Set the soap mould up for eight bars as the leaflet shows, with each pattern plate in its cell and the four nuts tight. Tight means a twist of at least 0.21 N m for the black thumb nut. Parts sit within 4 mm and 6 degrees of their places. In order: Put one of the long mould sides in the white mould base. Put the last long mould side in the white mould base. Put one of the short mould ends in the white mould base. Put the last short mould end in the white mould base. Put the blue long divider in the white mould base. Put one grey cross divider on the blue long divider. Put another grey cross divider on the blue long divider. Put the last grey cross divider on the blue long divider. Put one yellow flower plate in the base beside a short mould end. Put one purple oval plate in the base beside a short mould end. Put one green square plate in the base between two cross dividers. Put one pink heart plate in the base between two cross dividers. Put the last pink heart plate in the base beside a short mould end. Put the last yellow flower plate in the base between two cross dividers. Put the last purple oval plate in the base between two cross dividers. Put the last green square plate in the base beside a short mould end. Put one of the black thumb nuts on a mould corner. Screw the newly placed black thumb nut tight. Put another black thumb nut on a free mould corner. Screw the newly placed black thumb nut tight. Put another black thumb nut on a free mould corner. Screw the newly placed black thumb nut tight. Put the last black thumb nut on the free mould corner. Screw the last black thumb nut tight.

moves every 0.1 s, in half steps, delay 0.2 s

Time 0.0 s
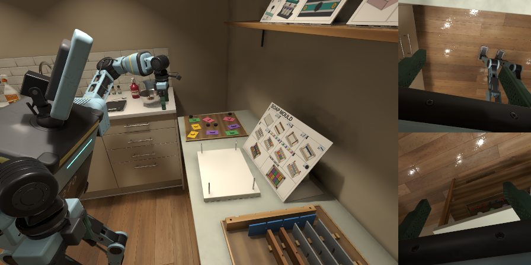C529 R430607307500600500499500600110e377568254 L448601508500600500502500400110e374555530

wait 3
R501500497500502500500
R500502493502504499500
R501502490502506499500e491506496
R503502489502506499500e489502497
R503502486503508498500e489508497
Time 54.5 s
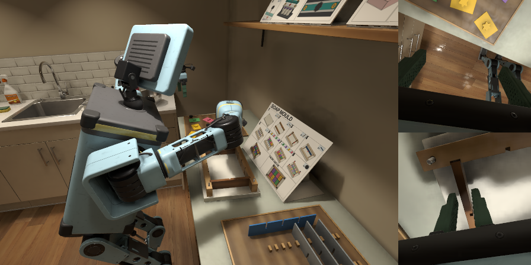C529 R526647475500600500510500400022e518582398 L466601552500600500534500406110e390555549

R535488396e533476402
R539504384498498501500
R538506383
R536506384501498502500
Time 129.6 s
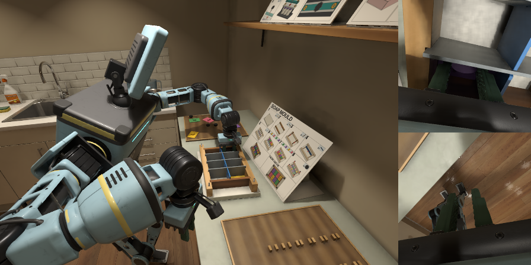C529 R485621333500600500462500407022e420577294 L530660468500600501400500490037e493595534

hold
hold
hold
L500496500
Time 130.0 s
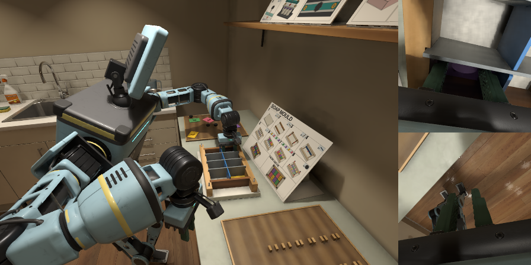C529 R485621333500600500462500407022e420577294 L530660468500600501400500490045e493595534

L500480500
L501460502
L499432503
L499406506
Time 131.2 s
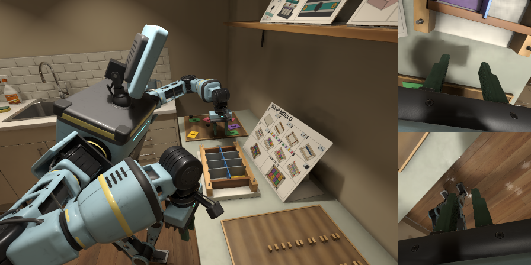C529 R485621333500600500462500407022e420577294 L518640498501600500401501489045e471589562

L456504612
L456504612501498502500
L458502611501498502500
L458502611
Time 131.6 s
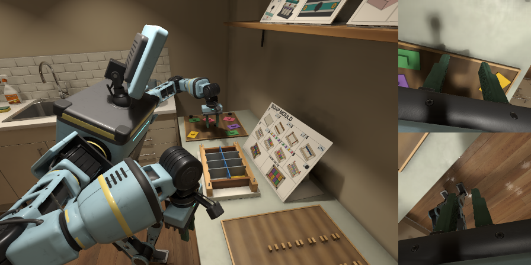C529 R485621333500600500462500407022e420577294 L508641522501600500401501487045e449594575

L457504609500498500500
Re500498500 L458504611502496499500e409522516
L458504611
L460504610500498500500
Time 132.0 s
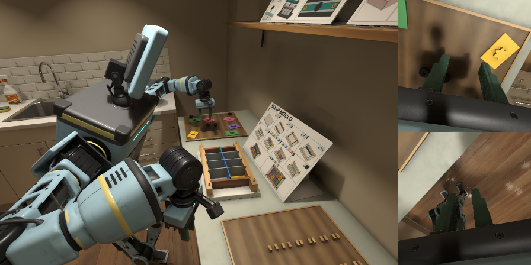C529 R485621333500600500462500407022e420577294 L498642546501600499401500486045e427598580

L458508611501498502500
L458514611501498502500e441514499
L460528602e449514497
L463544593502498499500e457512496
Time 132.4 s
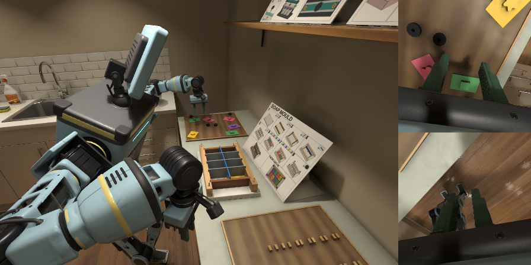C529 R485621333500600500462500407022e420577294 L489644571500600499401500484045e412601580

L472548573e470506497
L481542549e480504498
L491526527500500500500e490502499
Le497502499
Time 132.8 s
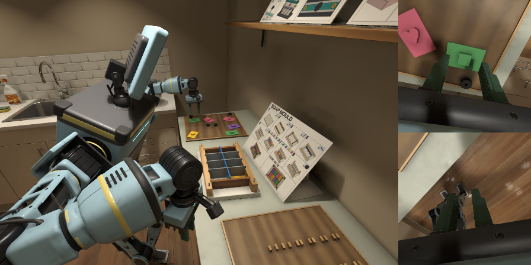C529 R485620333500600500462500407022e420577294 L481654590500600499401500483045e404603579

hold
hold
L500500500
hold
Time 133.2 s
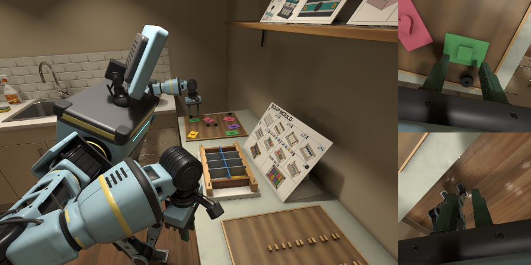C529 R485621333500600500462500407022e420577294 L480655591500600499401500483045e404603579

L500504500
L500518500
L499530498
L501536497
L500536500500498500500
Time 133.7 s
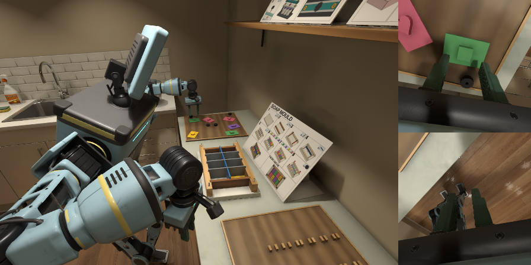C529 R485621333500600500462500407022e420577294 L480658591500600499401500483045e404603579

L500530500
L500522500
hold
L500502500
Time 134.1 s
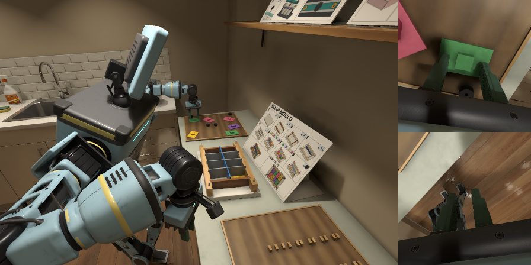C529 R485621333500600500462500407022e420577294 L480665591500600499402500482045e405603579

hold
hold
L500500500500500500460
L500500500500500500460
L500500500500500500464
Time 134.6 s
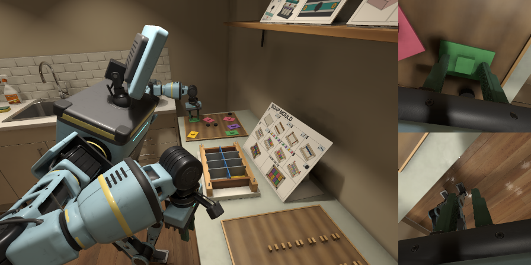C529 R485621333500600500462500407022e420577294 L480665591500600499402500482043e405603579

hold
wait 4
L500498500
L501486497e500504500
L503470493e502506499
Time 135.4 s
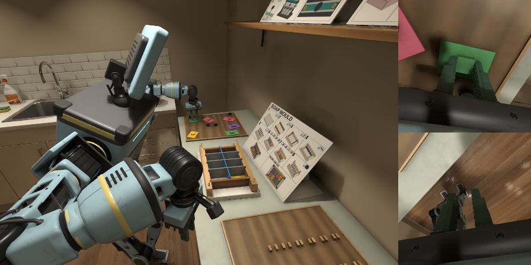C529 R485621333500600500462500407022e420577294 L480665591500600499402500482024e405603579

L507450481e503504501
L513432464
L521422442501502502500
L526422425
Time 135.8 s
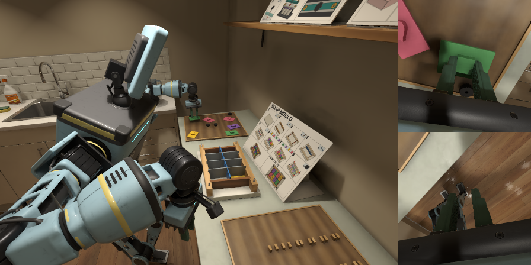C529 R485621333500600500462500407022e420577294 L482655586501600499402500482024e405603579

L532440407
L536462395500502500500
L540484390e566490504
L541496388e573488500
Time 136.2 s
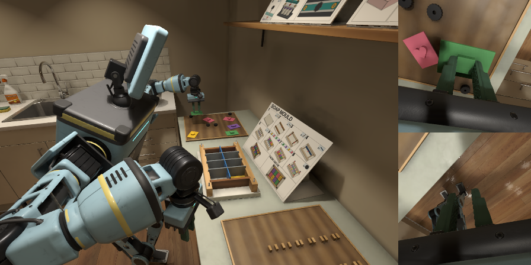C529 R485621333500600500462500407022e420577294 L488642570500600500401500483024e415600581

L542498385497502499500e580484496
L540500386
L540502386498502501500
L540500386
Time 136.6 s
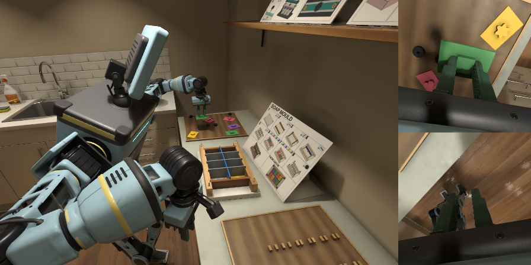C529 R485621333500600500462500407022e420577294 L498640545500600500401500485024e433597580

L541500388499502498500e600478469
L541500388499504498500e600474457
L541498388e601474447
L540500386e599480439
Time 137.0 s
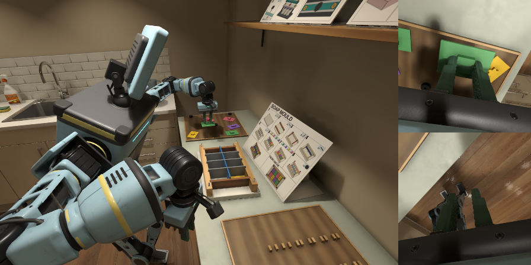C529 R485621333500600500462500407022e420577294 L507640520500600501401500486024e455592572

L540500386497502499500e593484431
L541498388e588482422
L543498387
L541500388500502500500
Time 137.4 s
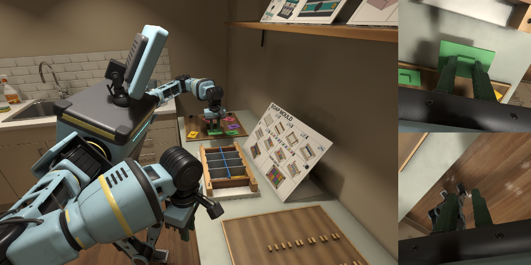C529 R485621333500600500462500407022e420577294 L516640495500600500401500488024e476587557

L540500386
L539500389499502498500
L537500400499502498500e546494408
L532506415e536496417
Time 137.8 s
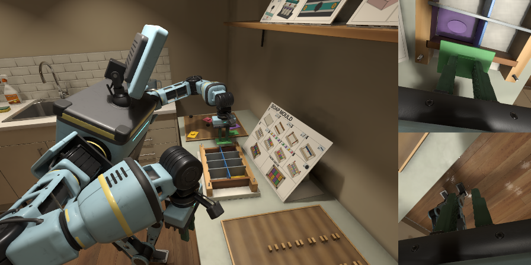C529 R485621333500600500462500407022e420577294 L526640470500600501401500489024e492586536

L520516445499502498500e521506447
L510524475e510510475
L505516492
hold
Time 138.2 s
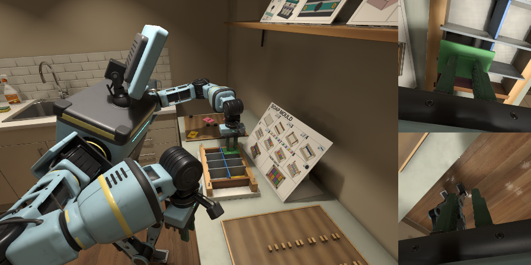C529 R485621333500600500462500407022e420577294 L531642454500600501401501490024e497587523

hold
hold
hold
L499502503
L499506503
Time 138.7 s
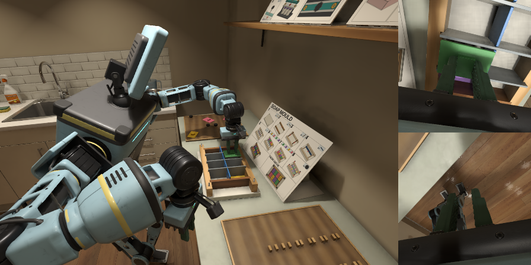C529 R485621333500600500462500407022e420577294 L532644454501600500401501490024e498587523

L500508500
L500508500
L500508500
L500510500
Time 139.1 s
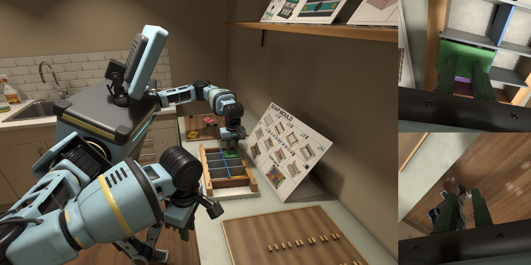C529 R485621333500600500462500407022e420577294 L532645454501600500401501490024e498588523

L500510500
L500510500
L500510500
L500510500
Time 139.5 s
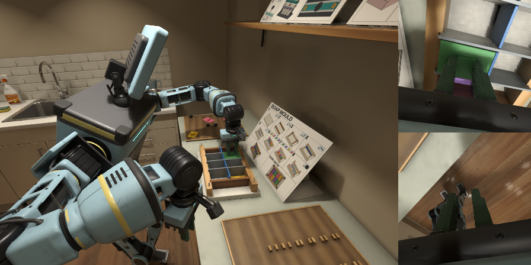C529 R485621333500600500462500407022e420577294 L532647454501600500401501490024e498589523

L500510500
L500510500
L500510500
L500510500
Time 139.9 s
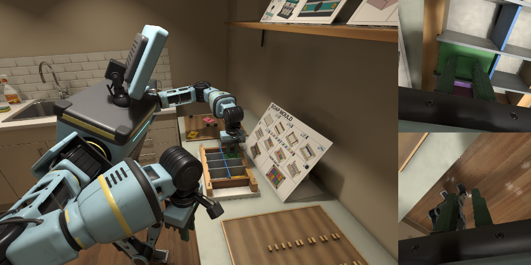C529 R485621333500600500462500407022e420577294 L532650454501600500401501490024e498590523

L499512498
L499512498
L500510500
L500510500
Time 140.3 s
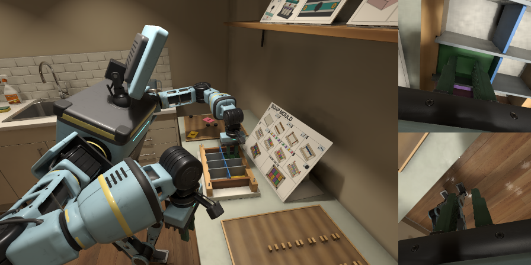C529 R485621333500600500462500407022e420577294 L532652454501600500401501490024e498592523

L500510500
L500510500
L500510500
L500510500
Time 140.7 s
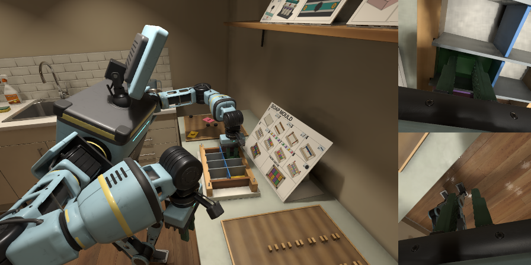C529 R485621333500600500462500407022e420577294 L532654454501600500401501490024e498593523

L500512500
L498512501
L500510500
L500508500
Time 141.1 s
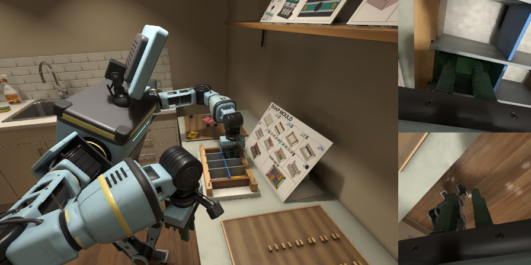C529 R485621333500600500462500407022e420577294 L532657454501600500401501490024e498594523

L500510500
L500512500
L500510500498500501500
L500508500
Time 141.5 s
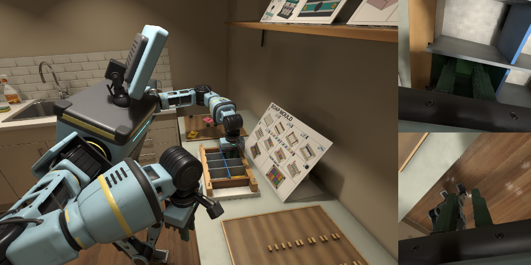C529 R485621333500600500462500407022e420577294 L532659454501600500401501490024e498595523

L500506500
hold
hold
L500500500500500500500
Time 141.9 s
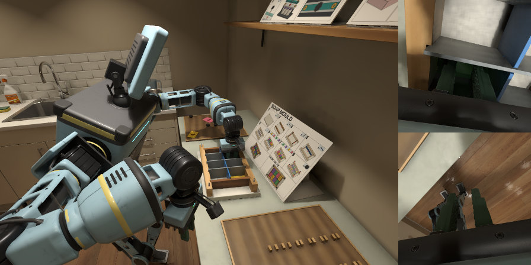C529 R485621333500600500462500407022e420577294 L532660454501600500401501490024e498596523

hold
hold
hold
L500500500500500500521
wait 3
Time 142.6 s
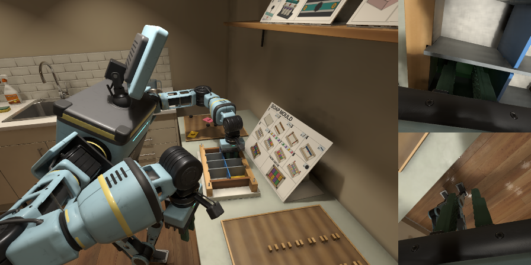C529 R485621333500600500462500407022e420577294 L532660454501600500401501490035e498596523

hold
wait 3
L500496500
L500476500
L501450502
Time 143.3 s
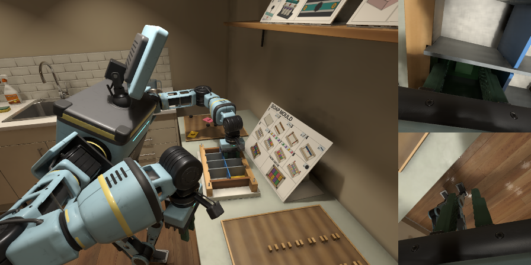C529 R485621333500600500462500407022e420577294 L532660454501600500401501490045e498596523

L502418503
L502400511500502500500
L504424549501508502500e483460537
L508464594501512502500
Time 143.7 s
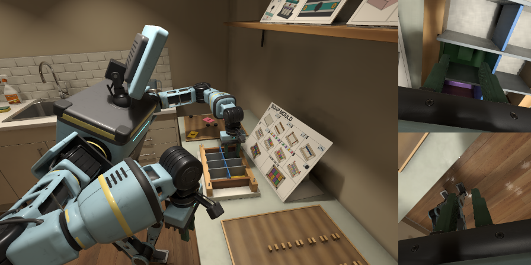C529 R485621333500600500462500407022e420577294 L532644455501600500400501491045e497589524

L513492616500514500500
L515502623500514500500
L513504624502516499500e452508579
L512504622502516499500e452504570
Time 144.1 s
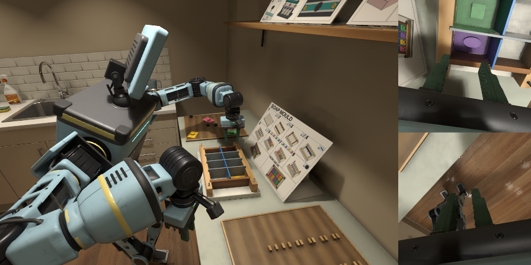C529 R485621333500600500462500407022e420577294 L534639478500600500400500501045e489588541

L513502619500516500500e450506564
L514504621500514500500e452508556
L514506621501514502500e454506547
L514504621503516501500
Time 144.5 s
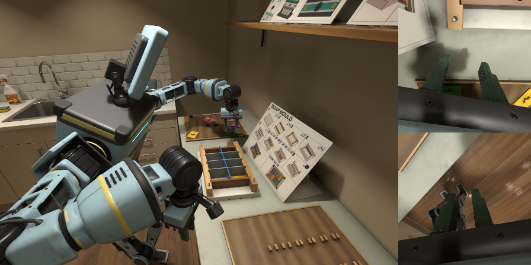C529 R485621333500600500462500407022e420577294 L536640505501600499401501513045e478590556

L515502623502516499500
L513506624500516500500
L514504621500516500500
L514504621502514499500
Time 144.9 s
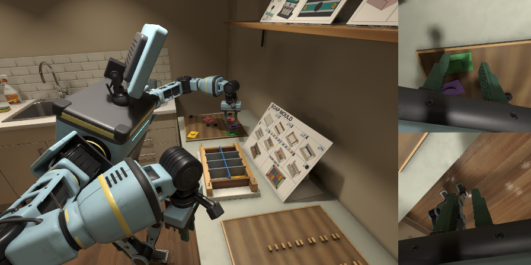C529 R485621333500600500462500407022e420577294 L539641532500600499403500525045e469591564

L514504621502514499500
L514504621502516499500e493498507
L514508621502516499500e498496501
L513516619502514499500e509502495
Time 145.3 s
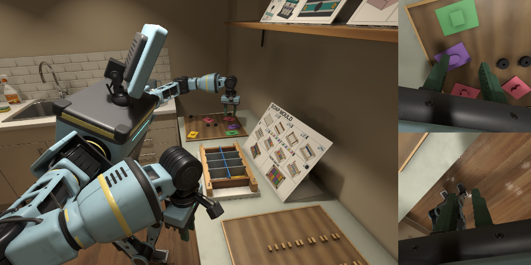C529 R485621333500600500462500407022e420577294 L541642559500600499407500536045e465592566

L513532609502512499500
L513550598502510499500
L510550574502506499500
L506540548
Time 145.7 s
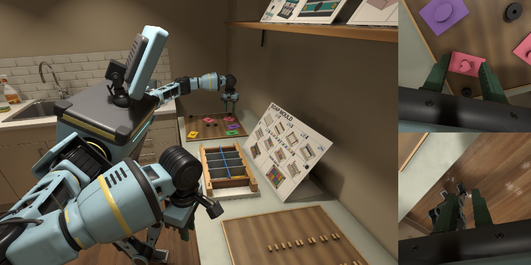C529 R485621333500600500462500407022e420578294 L543649584500600499410500544045e469594564

L505522523502502499500
L503508505
hold
hold
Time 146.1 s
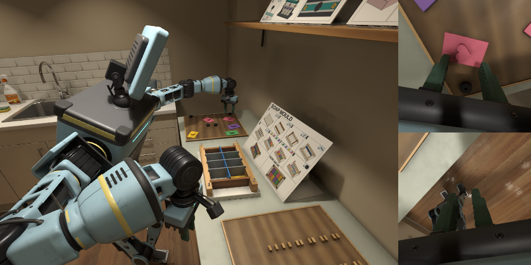C529 R485621333500600500462500407022e420578294 L544654590500600500411500546045e473597561

L502524499501500502500
L502548499
L503550498
L500538500
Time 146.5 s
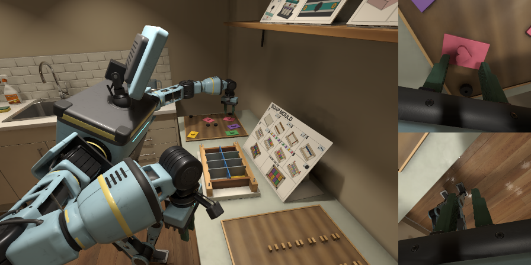C529 R485621333500600500462500407022e420578294 L544659590499600500411499546045e474599560

L500520500500502500500
hold
L501500497
hold
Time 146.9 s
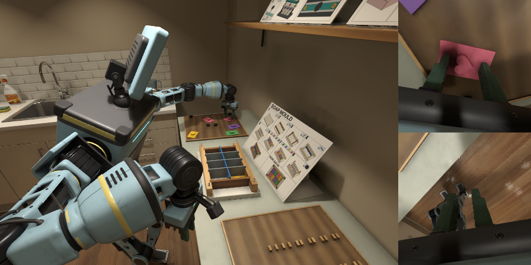C529 R485621333500600500462500407022e420578294 L544664590499600500412499547045e475602559

hold
L501500502500500500460
L500500500500500500460
L500500500500500500460
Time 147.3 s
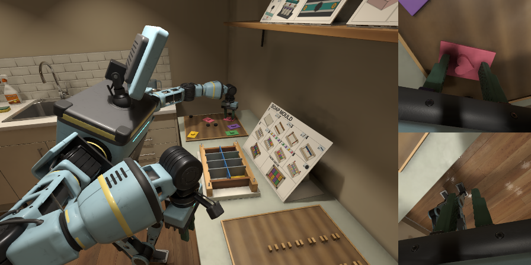C529 R485621333500600500462500407022e420578294 L544664590499600500411499547036e474602559

L500500500500500500471
hold
hold
hold
hold
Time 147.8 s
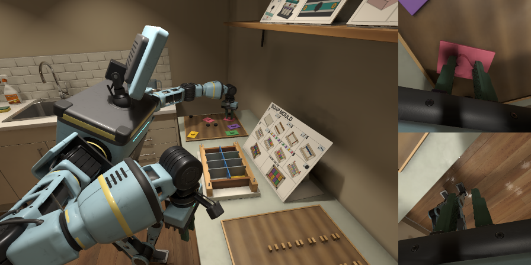C529 R485621333500600500462500407022e420578294 L544665590499600500412499547026e474602559

L500498500
L499486498
L499470494
L498446478500498500500
L496426460500496500500e473464521
L495416435499494498500e470460523
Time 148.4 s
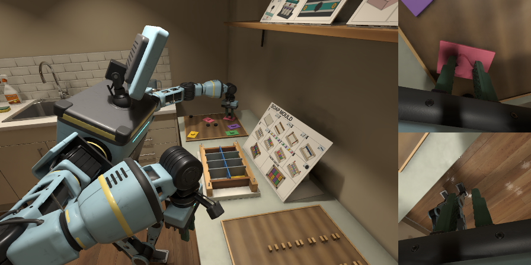C529 R485621333500600500462500407022e420578294 L544658588499600500411499546026e472599561

L492420415500492500500
L491442398498490501500
L490464384498488501500
L489482375498486501500
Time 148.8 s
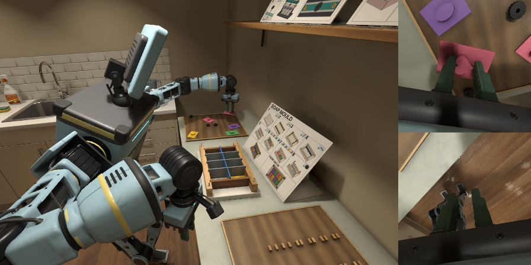C529 R485621333500600500462500407022e420577294 L543643573500600501409500542026e466592566

L489494373498486501500e510492494
L488500374498486501500
L488500374498484501500
L488500371498484501500
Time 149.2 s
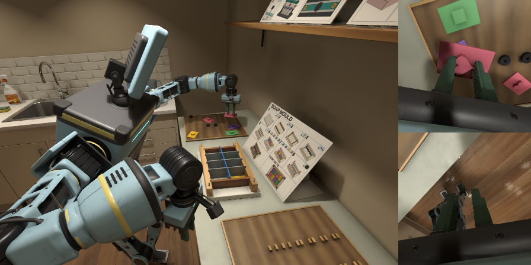C529 R485621333500600500462500407022e420578294 L541640546500600501405500532026e467591565

L488502371498486501500e540490466
L489500373498486501500
L489500373498486501500
L489502375500486500500
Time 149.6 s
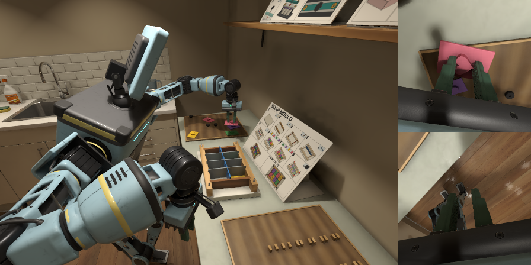C529 R485620333500600500462500407022e420577294 L539639518500600501402500521026e476589558

L489498375500486500500e549488442
L488498374498486501500e549488435
L489498375500486500500e547492428
L490500374500486500500e547494419
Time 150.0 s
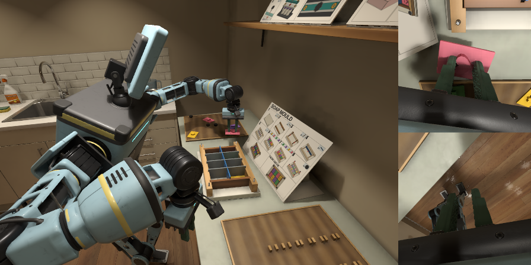C529 R485621333500600500462500407022e420577294 L537639490500600501401500510026e487588545

L489500375500484500500e544494412
L489498375498484501500e538492409
L490500377497486499500e533494405
L490504393499488498500e525500412
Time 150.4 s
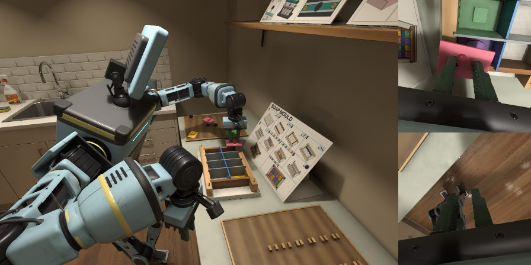C529 R485621333500600500462500407022e420577294 L535639459500600501400500497026e497586525

L491510414500490500500e516500427
L495520447e510508452
L499528475
L500520493
